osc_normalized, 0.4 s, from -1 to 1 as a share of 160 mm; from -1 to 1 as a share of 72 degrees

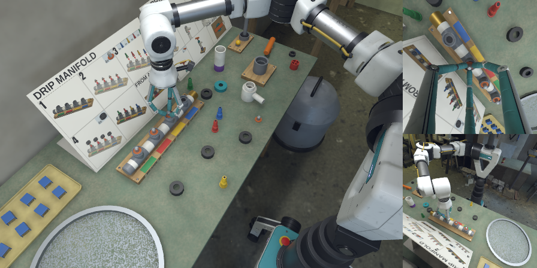R 623 -56 90, 0 0 -100, -39 92 0, 12, tips 0 -14 199, 11 6 199, -11 5 199. Base. Camera 224 403 827, 29 -49 -82, -85 -52 1

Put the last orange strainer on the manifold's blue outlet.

[-0.294, -0.228, 0.122, 0.001, 0.000, 0.123, 0.72, 0.000, -0.025, 0.000, 0.026, 0.017, 0.001, -0.032, 0.022, 0.000, 0.000, 0.000, 0.000]
